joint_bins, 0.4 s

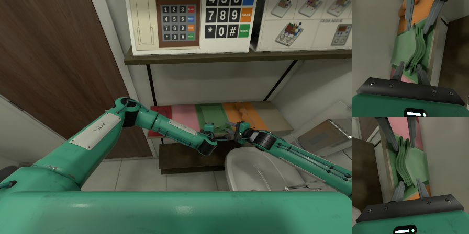R joints 5 69 -35 118 25 -19 -42, 547 -317 1037, 76 42 -49, 53 4 85, 34. L joints 73 -5 -114 95 6 -76 28, 541 -207 1038, 81 -33 -49, -52 -3 -85, 35. Torso joints 836. Base. Head 0 50. Camera 132 -3 1623, 64 0 -77, 0 -100 0

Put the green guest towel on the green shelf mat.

111 135 140 139 120 126 139 86 126 127 130 137 129 119 128 91 128 128 128 128 128 128
